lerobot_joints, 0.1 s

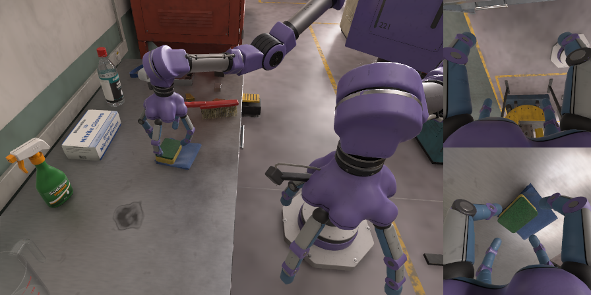R joints 50 11 53 49 -126 -87, 743 -399 83, 3 -5 -100, -55 83 -6, 89, tips 0 -54 179, 70 0 179, 0 54 179, -69 0 179. L joints 74 -6 34 48 -141 141, 788 199 252, -2 8 -100, -13 -99 -8, 195, tips 0 110 179, 110 0 179, 0 -110 179, -110 0 179. Camera 1112 256 702, -51 -54 -67, -73 68 1
{"right_j1.pos": 50.3, "right_j2.pos": 11.4, "right_j3.pos": 52.6, "right_j4.pos": 49.2, "right_j5.pos": -126.1, "right_j6.pos": -86.7, "right_grip.pos": 46, "right_thumb_x.pos": 0.0, "right_thumb_y.pos": -54.5, "right_thumb_z.pos": 178.5, "right_index_x.pos": 70.0, "right_index_y.pos": -0.2, "right_index_z.pos": 178.6, "right_middle_x.pos": -0.1, "right_middle_y.pos": 54.2, "right_middle_z.pos": 178.9, "right_ring_x.pos": -69.1, "right_ring_y.pos": -0.4, "right_ring_z.pos": 179.3, "left_j1.pos": 74.1, "left_j2.pos": -6.3, "left_j3.pos": 33.8, "left_j4.pos": 48.2, "left_j5.pos": -140.9, "left_j6.pos": 141.5, "left_grip.pos": 100, "left_thumb_x.pos": 0.0, "left_thumb_y.pos": 109.8, "left_thumb_z.pos": 178.8, "left_index_x.pos": 109.9, "left_index_y.pos": 0.0, "left_index_z.pos": 178.8, "left_middle_x.pos": 0.0, "left_middle_y.pos": -109.9, "left_middle_z.pos": 178.8, "left_ring_x.pos": -109.9, "left_ring_y.pos": 0.0, "left_ring_z.pos": 178.8}

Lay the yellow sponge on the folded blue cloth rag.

{"right_j1.pos": 47.0, "right_j2.pos": 10.8, "right_j3.pos": 62.7, "right_j4.pos": 52.8, "right_j5.pos": -134.5, "right_j6.pos": -81.7, "right_grip.pos": 46, "right_thumb_x.pos": 0.0, "right_thumb_y.pos": -54.5, "right_thumb_z.pos": 179.0, "right_index_x.pos": 69.9, "right_index_y.pos": -0.2, "right_index_z.pos": 179.0, "right_middle_x.pos": -0.2, "right_middle_y.pos": 54.3, "right_middle_z.pos": 178.6, "right_ring_x.pos": -69.5, "right_ring_y.pos": -0.4, "right_ring_z.pos": 179.3, "left_j1.pos": 74.1, "left_j2.pos": -6.3, "left_j3.pos": 33.9, "left_j4.pos": 48.2, "left_j5.pos": -141.0, "left_j6.pos": 141.5, "left_grip.pos": 100, "left_thumb_x.pos": 0.0, "left_thumb_y.pos": 109.8, "left_thumb_z.pos": 178.8, "left_index_x.pos": 109.9, "left_index_y.pos": 0.0, "left_index_z.pos": 178.8, "left_middle_x.pos": 0.0, "left_middle_y.pos": -109.9, "left_middle_z.pos": 178.8, "left_ring_x.pos": -109.9, "left_ring_y.pos": 0.0, "left_ring_z.pos": 178.8}
